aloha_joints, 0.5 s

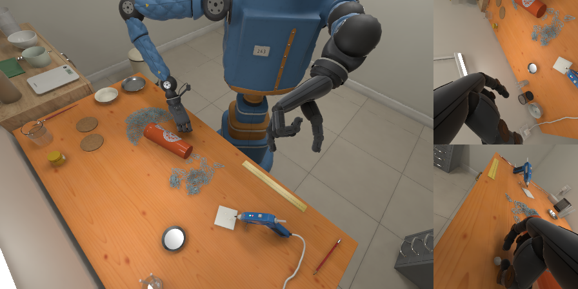R joints 27 90 -78 121 2 -16 67, 309 -386 23, 0 0 -100, 90 44 0, 6, tips 17 30 108, 25 62 109, 6 44 75, -13 40 67. L joints 105 -22 -30 12 49 -65 -94, 712 -97 451, 76 6 -65, 18 94 29, 46, tips 17 -4 123, 27 -88 125, 6 -44 74, -13 -40 66. Torso joints 382. Camera 958 -276 789, -59 5 -81, 1 100 5
[1.826, -0.387, -0.520, 0.215, 0.850, -1.137, -1.649, 0.48, 0.017, -0.004, 0.123, 0.027, -0.088, 0.125, 0.006, -0.044, 0.074, -0.013, -0.040, 0.066, 0.472, 1.569, -1.359, 2.110, 0.036, -0.277, 1.161, 0.06, 0.017, 0.030, 0.108, 0.025, 0.062, 0.109, 0.006, 0.044, 0.075, -0.013, 0.040, 0.067, 0.382]

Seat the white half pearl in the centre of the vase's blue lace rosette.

[1.837, -0.392, -0.516, 0.191, 0.855, -1.130, -1.660, 0.48, 0.017, -0.003, 0.123, 0.028, -0.088, 0.125, 0.006, -0.044, 0.074, -0.013, -0.040, 0.066, 0.448, 1.530, -1.361, 2.067, -0.045, -0.272, 1.224, 0.07, 0.017, 0.030, 0.108, 0.025, 0.062, 0.109, 0.006, 0.044, 0.075, -0.013, 0.040, 0.067, 0.382]
